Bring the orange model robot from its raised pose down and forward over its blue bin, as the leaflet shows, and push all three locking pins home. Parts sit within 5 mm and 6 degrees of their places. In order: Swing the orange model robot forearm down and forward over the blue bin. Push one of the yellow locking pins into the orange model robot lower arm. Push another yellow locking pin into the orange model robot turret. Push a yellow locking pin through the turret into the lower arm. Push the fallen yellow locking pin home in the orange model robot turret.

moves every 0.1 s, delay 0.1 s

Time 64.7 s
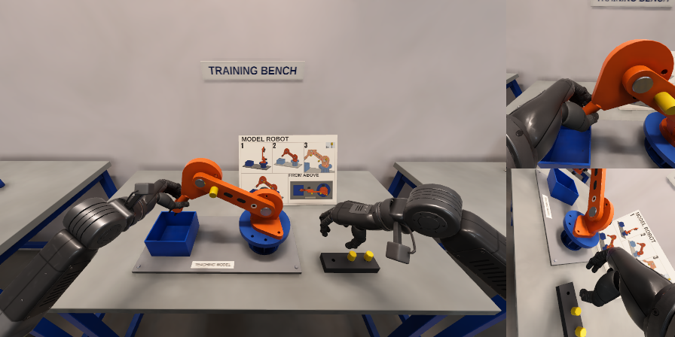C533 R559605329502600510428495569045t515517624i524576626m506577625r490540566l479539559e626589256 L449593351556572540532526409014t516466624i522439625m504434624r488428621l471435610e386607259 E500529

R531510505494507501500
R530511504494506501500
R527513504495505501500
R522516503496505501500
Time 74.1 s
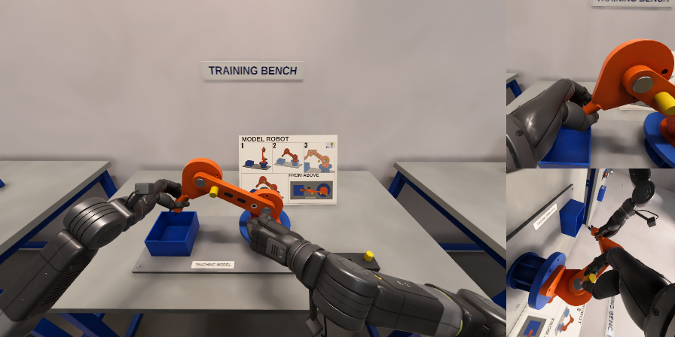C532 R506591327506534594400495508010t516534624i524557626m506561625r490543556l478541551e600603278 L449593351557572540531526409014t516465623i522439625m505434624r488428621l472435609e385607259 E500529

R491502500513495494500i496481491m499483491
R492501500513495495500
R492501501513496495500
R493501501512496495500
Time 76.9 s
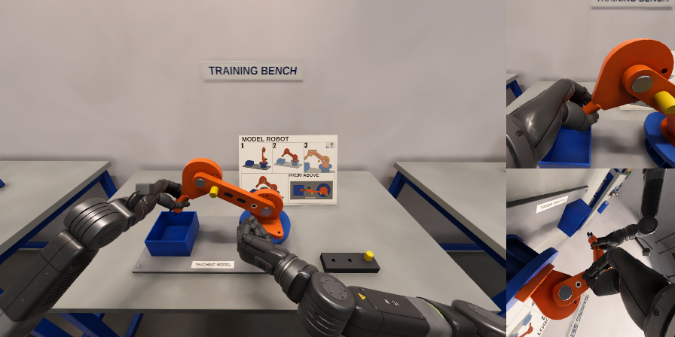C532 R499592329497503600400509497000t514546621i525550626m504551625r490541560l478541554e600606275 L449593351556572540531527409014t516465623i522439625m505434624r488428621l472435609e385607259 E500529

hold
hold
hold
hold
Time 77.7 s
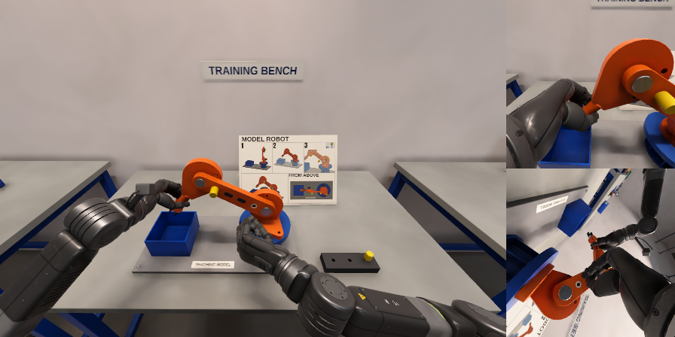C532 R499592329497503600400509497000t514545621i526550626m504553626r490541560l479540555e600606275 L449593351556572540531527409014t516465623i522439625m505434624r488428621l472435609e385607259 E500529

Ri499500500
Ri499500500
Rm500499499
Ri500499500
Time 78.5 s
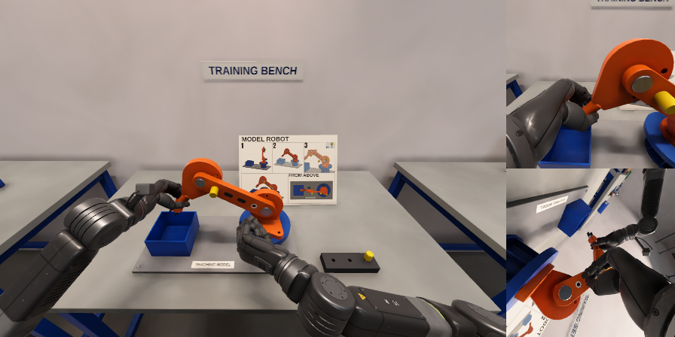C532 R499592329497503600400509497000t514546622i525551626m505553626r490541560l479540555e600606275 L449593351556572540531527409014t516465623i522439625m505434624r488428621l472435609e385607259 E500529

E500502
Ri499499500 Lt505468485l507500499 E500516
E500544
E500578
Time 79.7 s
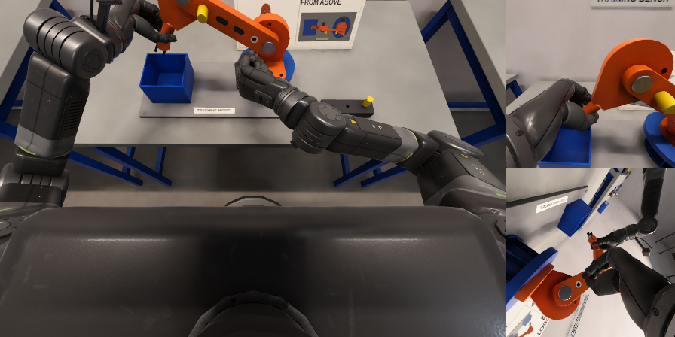C572 R501580340498503600400509497000t514546622i525550625m505553626r490541560l479540555e601594286 L450581363556572540531527409014t516465623i522439625m505434624r488428621l475432609e386595271 E500569

Ri499498500
Ll500503500
hold
hold
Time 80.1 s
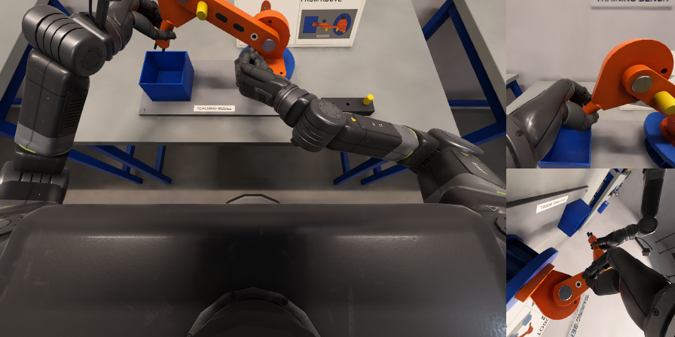C572 R501580340498503600400509497000t514546622i525550626m505553626r490541560l479540555e601594286 L450581363556572540531527409014t516465624i522439625m505435624r488428621l474433609e386595271 E500569

Lm499507497l499504500
hold
R501499499499500500500t499499500m499500500
R504498498495502502500t499492502i500505501m499506501r500500502l500499501 Li498518493l500505500
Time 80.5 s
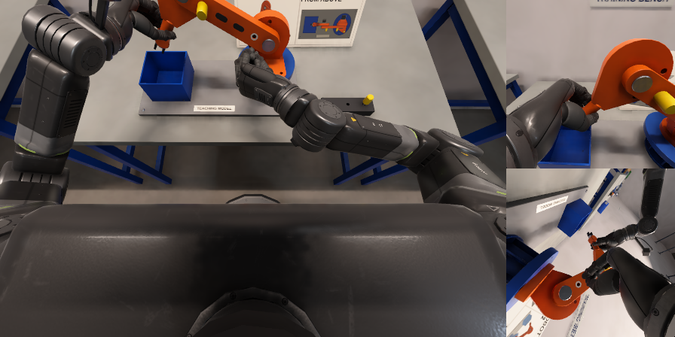C572 R501580340498503600400509497000t514545622i525550626m504553626r490541560l479540555e601594286 L450581363556572540531527409014t516465624i522439625m505435624r488428621l473433609e386595271 E500569

R507497497491503504500t499480502i501515501m500517501r500500503l500500502
R508497497489504506500t499473501i500523500m501521500r500500504l500500502
R508498497489504506500t500480500i501519500m501517500r500500502l500500502 Lt507468484i500518493l500506499
R509498497488505506500t501489500i499512499m501508499r500500502l500500502
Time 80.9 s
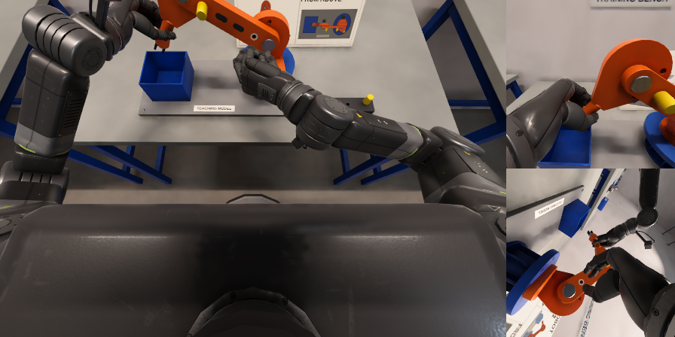C572 R503580339502517599400502501036t512521624i525570626m505573626r490541564l479540557e601594287 L450581363556572540531527409014t515466624i520438625m504435624r488428621l473434610e386595271 E500569

R510497498488505505500
R510496497487505505500t501499500l500500501
R510497497487505506500t501500500m501500500r500499501l500499501
R510497496487505506500
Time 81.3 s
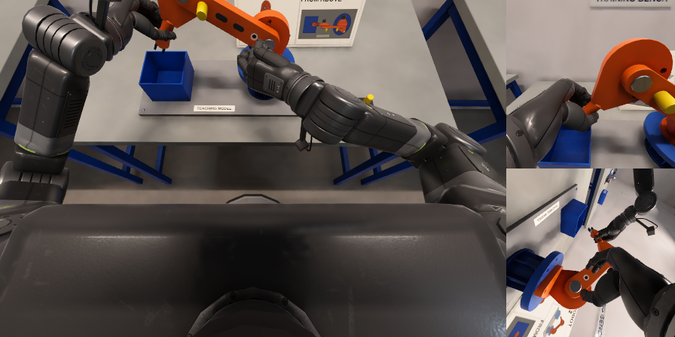C572 R507580338506534594400495508043t514518624i524575625m505575626r490541565l478540559e601592288 L450581363556572540530527409014t516465623i520439625m504435624r488428621l471436609e386595271 E500569

R511496497486505506500
R511495497486505506500t501501501
R511496497486505507500
R511496497485506507500
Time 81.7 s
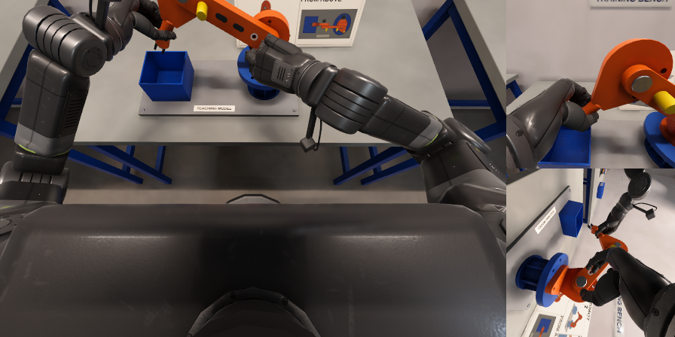C572 R512579337508552585402489516042t515518625i524575625m506576626r490540566l478539559e601590290 L450581363556572540531527409013t516465623i520439625m504435624r488428621l470436609e386595271 E500569

R512496498484506507500
R512496499484506507500 Lt506468484r500504499l504504500
R512497499484506507500
R512497498484506508500
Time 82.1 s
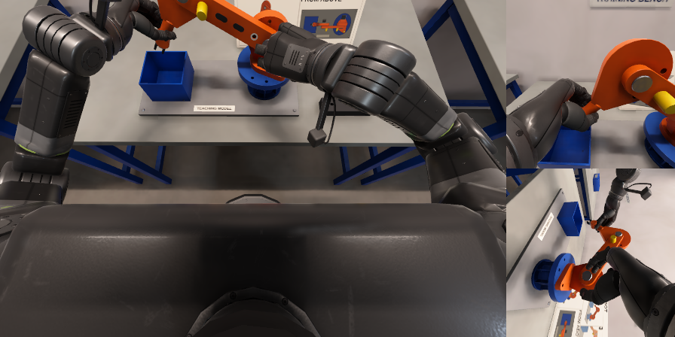C572 R516579336509570571405484527042t515519625i524575625m506576626r490540566l478539559e603587291 L450581363556572540531527409014t516465623i520439625m504435624r488428621l470436610e386595271 E500569

R512497498483506508500
R513497499483506508500
R514497499483506507500 Lt505468484l504505499
R515497499483506507500
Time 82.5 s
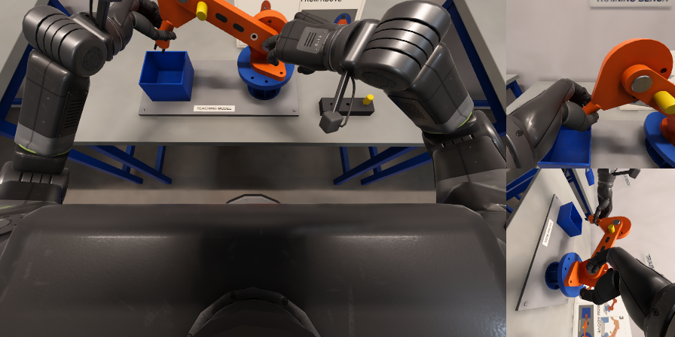C572 R521578335505585553410481539042t515519625i524575625m506576626r490540566l478539559e605585290 L450581363556572540531527409014t516465623i520439625m504435624r488428621l470437610e386595271 E500569

R517498499483507507500
R524502501486507506500
R533507503489507504500
R539510505491507503500 L500498499
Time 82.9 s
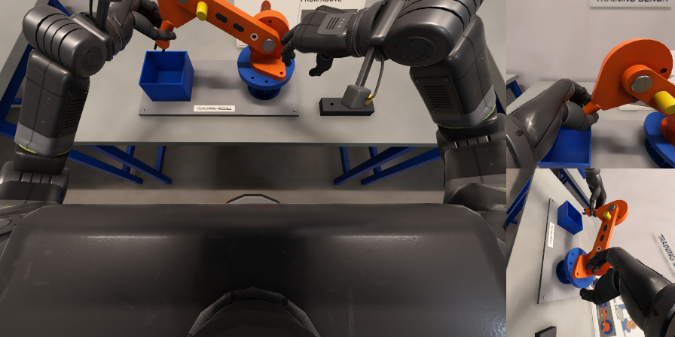C572 R530580335502594535415483551042t515519625i524575625m506576626r490540566l478539559e611583285 L450581363556572540531527409014t516465623i520439625m504435624r488428621l470437610e386595271 E500569

R540511505492507502500
R541512504493507501500 Ll505504499
R541513503493506501500
R542513503493506501500
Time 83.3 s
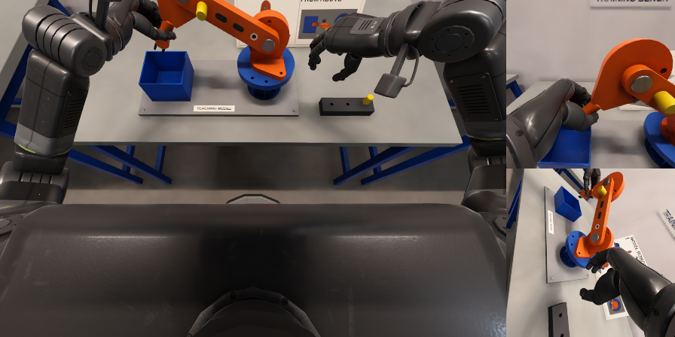C573 R546586335502597524420487559042t515519625i524575625m506576626r490540566l478539559e621581271 L450582360556572541531527409014t516465623i520439625m504435624r488428621l470437610e386596267 E500569

R541512504493506501500
R541512505494507501500 Ll506505498
R539512506494506501500
R537512506494506501500
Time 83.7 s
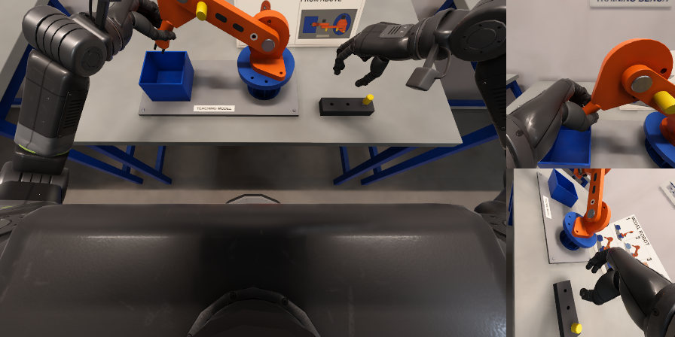C573 R562592336502599515426491567042t515519625i524575625m506576626r490540566l478539559e628577260 L450582360556572541532527409014t516465623i520439625m504435624r488428621l470437609e386596267 E500569

R535511506494506501500 Lm500506498r500504499l506503499
R534511505494506500500
R533510504494505500500
R532510503494505501500
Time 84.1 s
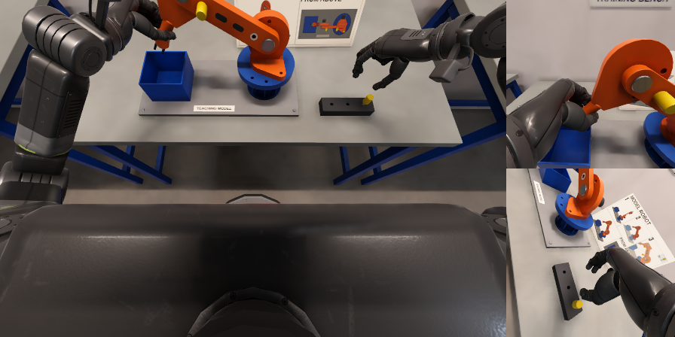C573 R576596338502600507431496573042t515519625i524575625m506576626r490540566l478539559e631573255 L450582360556572541532527409014t516465623i520439625m505435624r488428621l470436609e386596267 E500569

R531511502495505501500 Ll507502499
R525514501496504500500
R519517501497503500500
R509522501498502500500
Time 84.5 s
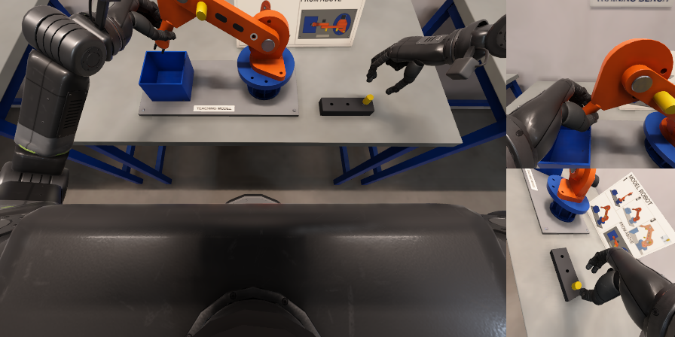C573 R586602339500600500436500577042t515519625i524575625m506576626r490540566l478539559e632571252 L450582360556572541532527409014t516465623i520439625m505435624r488428621l470436609e386596267 E500569

R503523500 Ll507501499
R499517499
R499507499500500500500
R500502499
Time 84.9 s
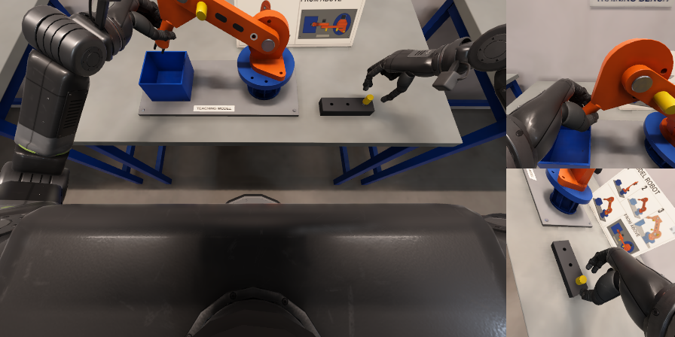C573 R587609339500600499436501577042t515519625i524575625m506576626r490540566l478539559e632573251 L450582360556572541532527409013t516465623i520439625m505435624r488428621l470436609e386596267 E500569

Lt504468484l507500499
R500499499
hold
hold
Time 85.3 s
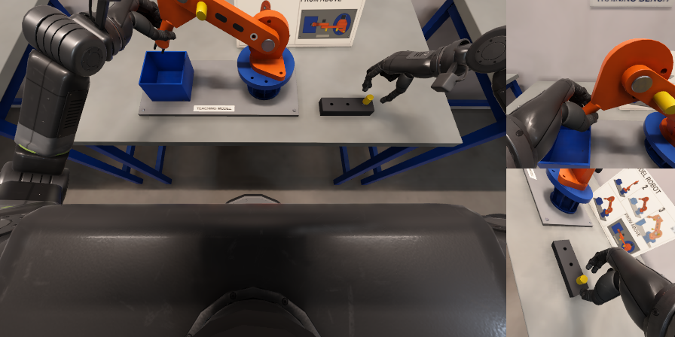C573 R587609339500600499436501577042t515519625i524575625m506576626r490540566l478539559e632573250 L450582360556572541532527409013t515465623i520439625m505435624r488428621l471435609e386596267 E500569

hold
hold
hold
hold
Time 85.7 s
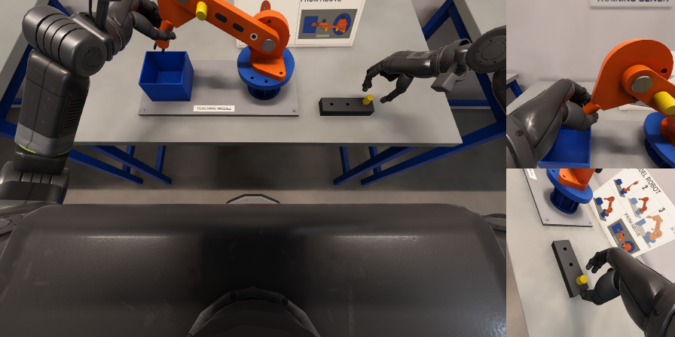C573 R587609339500600499436501577042t515519625i524575625m506576626r490540566l478539559e632573250 L450582360556572541532527409013t515465623i520439625m505435624r488428621l471435609e386596267 E500569

R499504500t500506500i500495500m500494500
R498510501 Ll507500500
R498513501i500495500m500494500
R498512500t501508498i499496499m500496498
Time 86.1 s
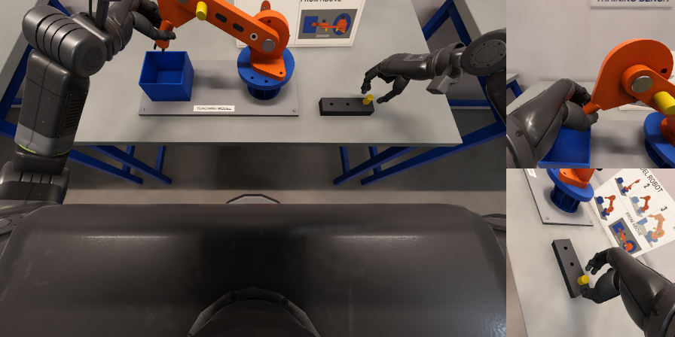C573 R587613340500600499436501577031t515524625i524570625m506570626r490540566l478539559e631575251 L450582360556572541532527409013t515465623i520439625m505435624r488428621l471435609e386596267 E500569

R499512500t500501500i500499500m500499500
R499511499
R499507499
Rt500499500
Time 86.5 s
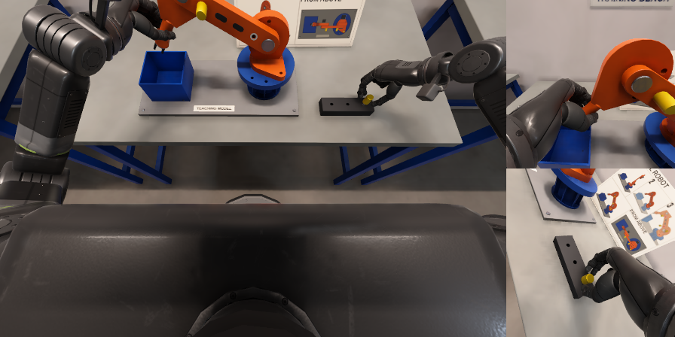C573 R586617340501600499436501577029t515525625i524569625m506569626r490540566l478539559e631576250 L450582360556572541532527409013t515465623i520439625m505435624r488428621l471435609e386596267 E500569

R500499500
hold
hold
hold
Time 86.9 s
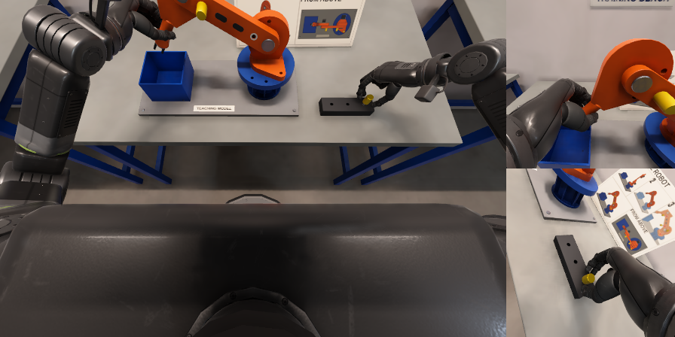C573 R586617340500600499436501577029t515525624i524569625m506569626r490540566l478539559e631576250 L450582360556572541532527409013t515465623i520439625m505435624r488428621l471435609e386596268 E500569

E500495
E500474
E500443
E500410
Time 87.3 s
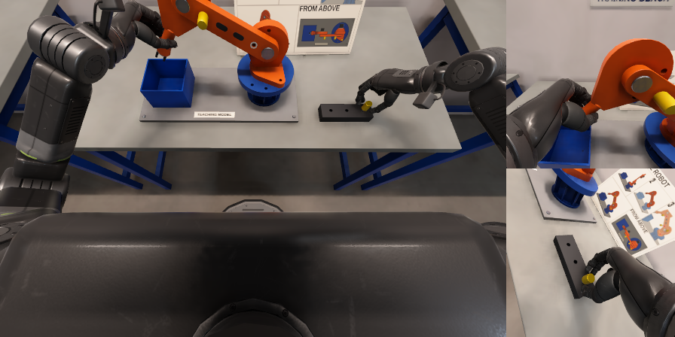C571 R586618339500600499436501577029t515525624i524569625m506569626r490540566l478539559e631577250 L450582359556572541532527409013t515465623i520439625m505435624r488428621l471435609e386596267 E500564

E500388
E500382
E500396
E500428
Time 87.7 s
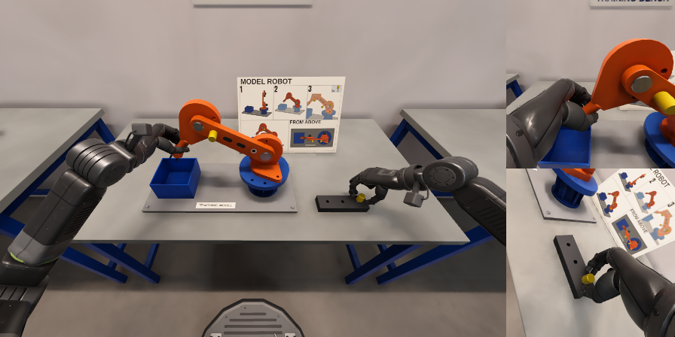C548 R586624331500600499437501578029t515525624i524569625m506569626r490540566l478539559e629583241 L450589353556572540531527409013t515465623i520439625m505435624r488428621l471435609e385603262 E500536

hold
hold
hold
hold
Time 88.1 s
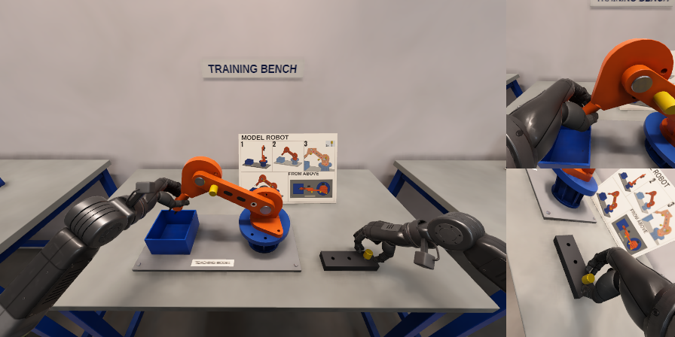C533 R586628331500600499436501577029t515525624i524569625m506569626r490540566l478539559e630587241 L449593351556572541532527409013t515465623i520439625m505435624r488428621l471435609e386607259 E500529

Ll508499499
hold
hold
hold
hold
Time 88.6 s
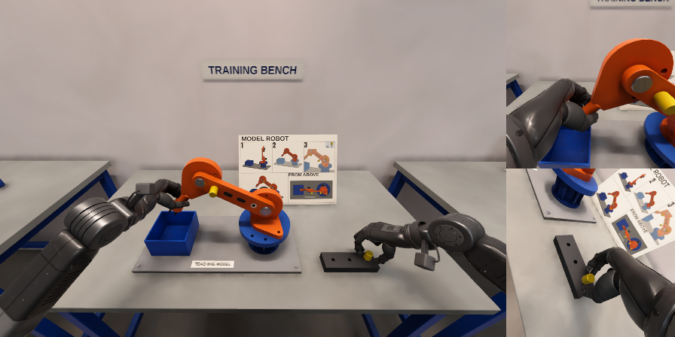C533 R586628331500600499436501577029t515525624i524569625m506569626r490540566l478539559e630587241 L449593351556572541532527409013t515465623i520439625m505435624r488428621l471434609e386607259 E500529

hold
hold
hold
hold
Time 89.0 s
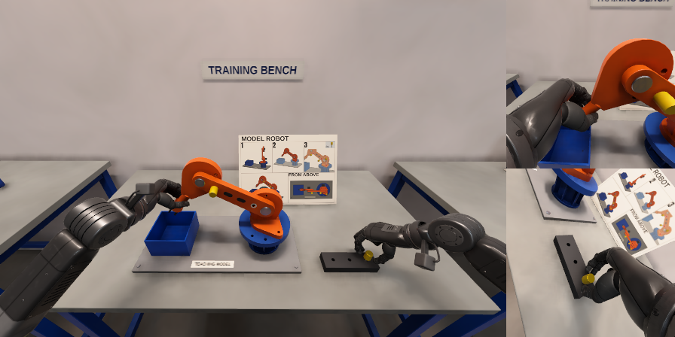C533 R586628331500600499436501577029t515525624i524569625m506569626r490540566l478539559e630587241 L449593351556572541532527409013t515465623i520439625m505435624r488428621l471434609e386607259 E500529

hold
Ll507499500
hold
hold
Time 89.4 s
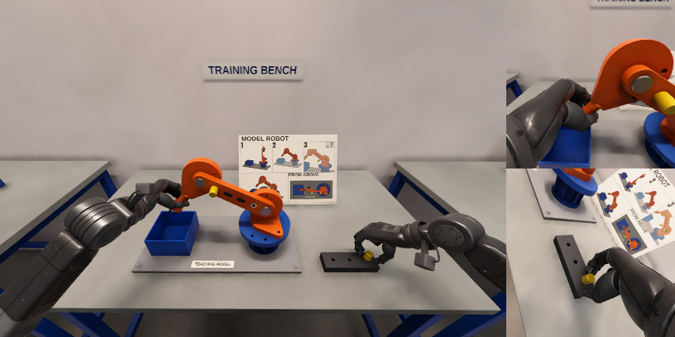C533 R586628331500600499436501577029t515525624i524569625m506569626r490540566l478539559e630587241 L449593351556572541532527409013t515465623i520439625m505435624r488428621l471434609e386607259 E500529

hold
hold
hold
hold
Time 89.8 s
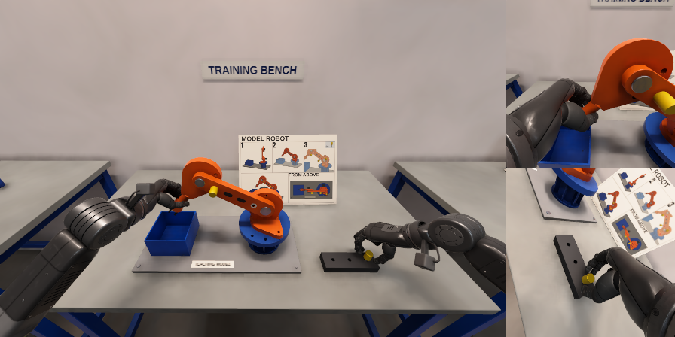C533 R586628331500600499436501577029t515525624i524569625m506569626r490540566l478539559e630587241 L449593351556572541532527409013t515465623i520439625m505435624r488428621l471433609e386607259 E500529

hold
hold
hold
Rt500504500i500496500m500495500
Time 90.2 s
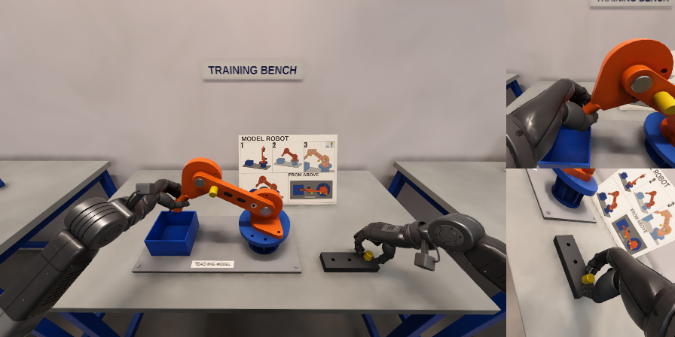C533 R586628331500600499436501577029t515525624i524569625m506569626r490540566l478539559e630587241 L449593351556572541532527409013t515465623i520439625m505435624r488428621l471433609e386607259 E500529

Rt500505500i500495500m500494500
Rt500505500i500494500m500494500
Rt500505500i500494500m500494500
Rt500504500i500495500
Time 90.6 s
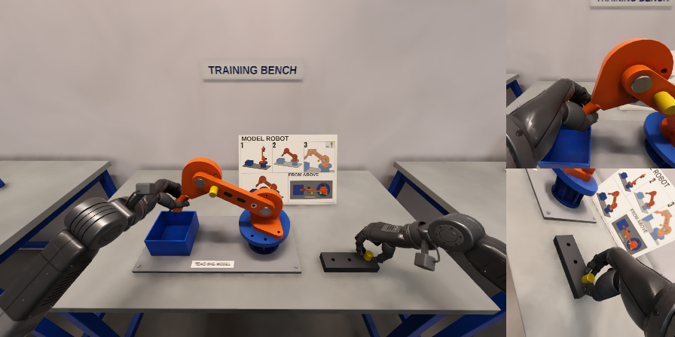C533 R586628331500600499436501577017t515530625i524563626m506562626r490540566l478539559e630587241 L449593351556572541532527409013t515465623i520439625m505435624r488428621l471433609e386607259 E500529

Rt500501500i499498500m500498499
Rt501510497i499496498m500495497r500500499l501500499
Rt502518494i498493497m500492496r500500497l501500497
Rt501516495m500493497
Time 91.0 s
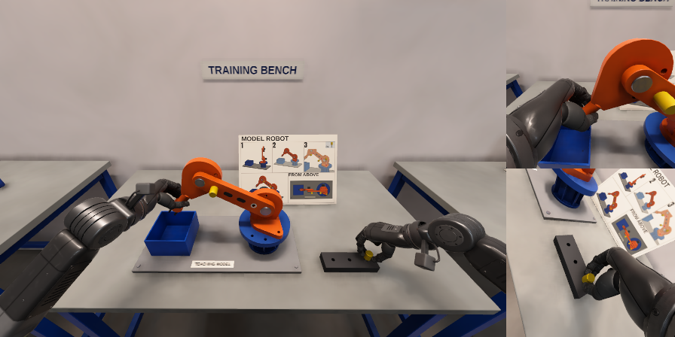C533 R586628331500600499436501577013t516533624i524561625m506560625r490540565l479539558e630587241 L449593351556572541532527409013t515465623i520439625m505435624r488428621l471433609e386607259 E500529

Rt501515495i499492498m499492497r500500497l501500497
Rr500500497l501501498
Rl500500498
Rt500514496i499493498r500500497l500500498
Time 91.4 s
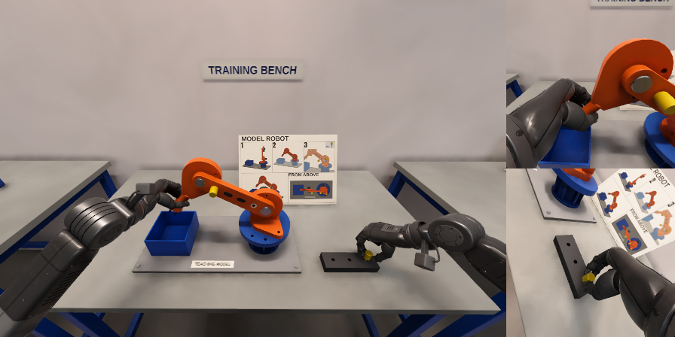C533 R586628331500600499436501577012t516533624i524560625m506559625r491540561l479540555e630587241 L449593351556572541532527409013t515465623i520439625m505435624r488428621l471433609e386607259 E500529

Rt500513496m500493497l500500498
Rr500501497l500501498
Rt501512496i498494498m500494498l500501498
R500496500t501511497i498495498
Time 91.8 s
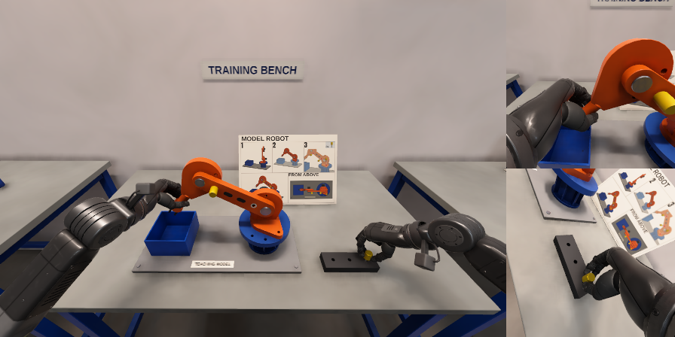C533 R586628331500600499436501577012t515533624i524560625m506559625r491541558l479540552e630587241 L449593351556572541532527409013t515465623i520439625m505435624r488428621l471433609e386607259 E500529

R500492500t501510497m500495498r499501499l500501499 Lr499504499l506499500
R499488500i499495498r499501499
R499486498l500501499
R499485498r500501499
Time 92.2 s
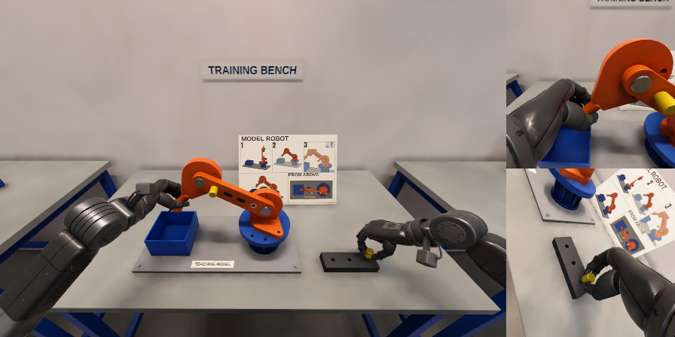C533 R586625331500600499436501577012t515533624i524561625m506560626r490542557l478541551e630586242 L449593351556572541532527409013t515465623i520439625m505435624r487428621l471433609e386607259 E500529

R500484499
R499484500
R499484500
R499485500 Ll505501500
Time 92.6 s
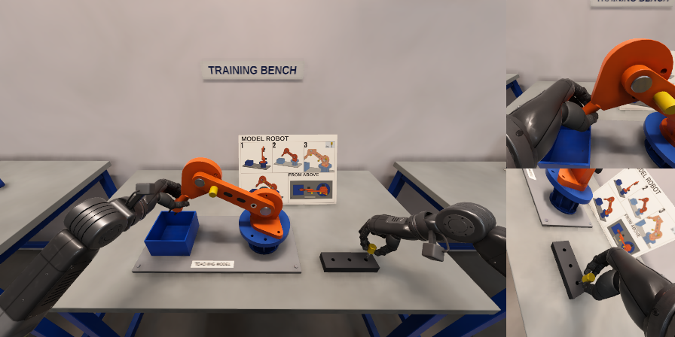C533 R586619331500600499436501577012t515533624i524560625m506559625r490542556l478542551e631585243 L449593351556572541532527409013t515465623i520439625m505435624r487428621l471433609e386607259 E500529

R500487500
R500492499
R499496499
Li500517493l505502499
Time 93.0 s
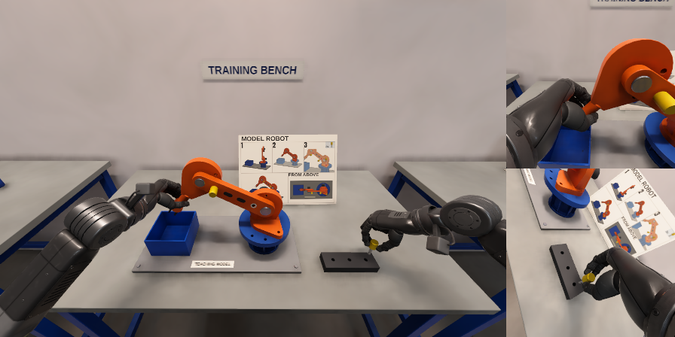C533 R586616331500600499436501577012t515533624i524560625m506559625r490542556l478542551e631584243 L449593351556572541532527409013t515465623i520439625m505435624r487428621l471433609e386607259 E500529

hold
hold
hold
R489495498502498500500
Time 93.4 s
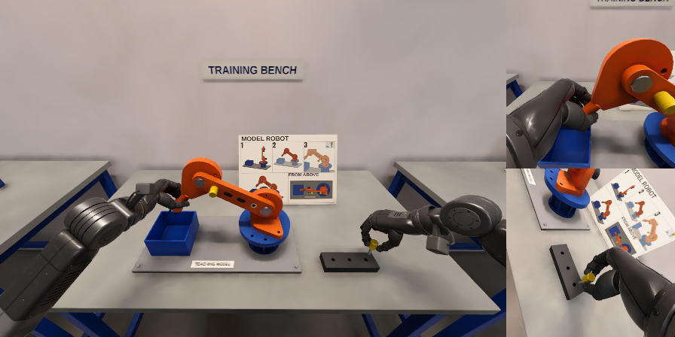C533 R586616331500600499436501577012t515533624i524560625m506559625r490542556l478542551e631584243 L449593351556572541532527409013t515465623i521439625m505435624r487428621l472433609e386607259 E500529

R479490497504496499500
R471487496505495499500
R470486496505495499500
R469486496506495499500
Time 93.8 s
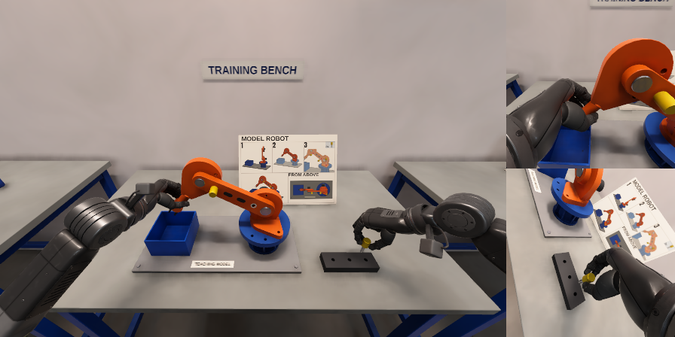C533 R576612330502600505432497573012t515533624i524560625m506559625r490542556l478542551e630586246 L449593351556572541532527409013t515465623i521439625m505435624r487428621l472433609e386607259 E500529

R469486497506495499500
R468486496506495500500t500511497r500501500
R468486495506495500500 Lr501504499l504502500
R467486494506495499500
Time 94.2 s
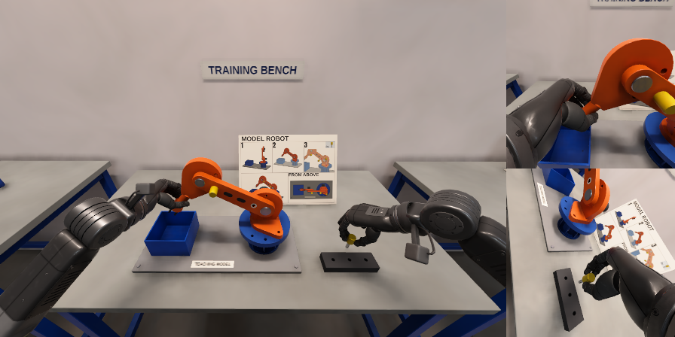C533 R564606329502599514427492568012t515533624i524560625m506560626r490543556l478542551e627589251 L449593351556572541532527409013t515465623i521439625m505435624r487428621l472433609e386607259 E500529

R466486494506495499500
R465484495506494499500
R464483495506494499500 Lt505468484l503503499
R462483496507494499500
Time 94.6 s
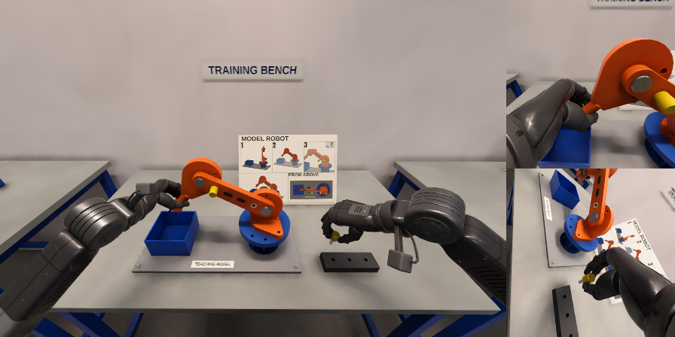C533 R550601328502598522422488561012t515533624i524560625m506560626r490543556l478542551e622592259 L449593351556572541532527409013t515465623i521439625m505435624r488428621l472433609e386607259 E500529

R459483496507494499500
R457483496507493499500
R456482495507493499500
R459483495508493498500
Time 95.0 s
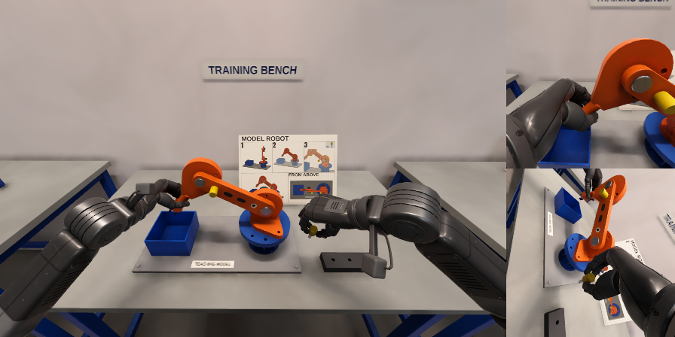C533 R533594327502595531417484553012t515533624i524560625m506560626r490543556l478542551e613595272 L449593351556572541532527409013t515465623i521439625m505435624r488428621l472433609e386607259 E500529

R464485495509493498500
R473491495512494496500
R482496496516494494500
R486500497518494492500
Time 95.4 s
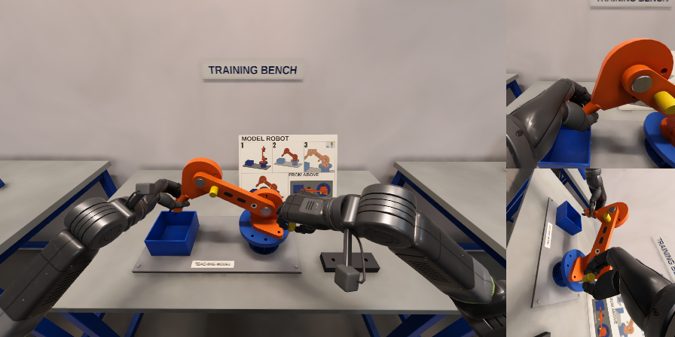C533 R521589323504589546411482542012t515533624i524560625m506560626r490543556l478542551e604594277 L448592348556572541532527409013t515465623i522439625m505435624r488428621l472433609e385606255 E500529

R487500498518494492500
R487500499517494492500
R488501499517494492500
R488502499517494493500
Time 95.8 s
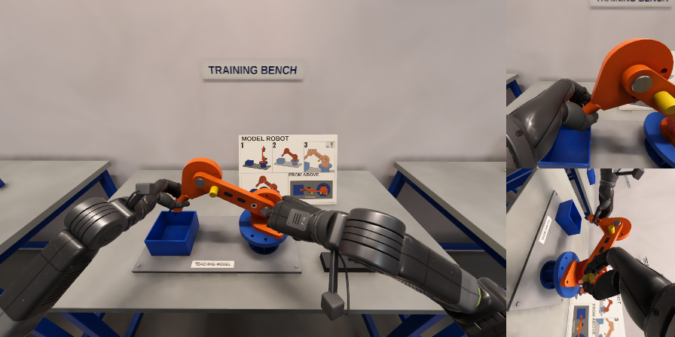C533 R517590326508574566406483531012t515533624i524560625m506560626r490543556l478542551e602597281 L449593351556572541532527409013t515465623i522439625m505435624r488428621l472433609e386607259 E500529

R487502499517494493500
R487501499517495493500
R488501499516495493500
R489501499516495493500
